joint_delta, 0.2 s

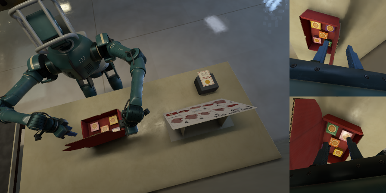R joints 109 33 -88 91 -75 91 -62, 492 -105 202, 11 14 -98, -83 -53 -17, 45. L joints 119 28 -113 51 -44 92 -68, 582 198 249, -1 -37 -93, 100 0 -1, 45. Torso joints 300. Base. Camera 742 319 962, -38 3 -93, 31 95 -10

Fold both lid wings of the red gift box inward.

R497562524456582526600500 B500500500
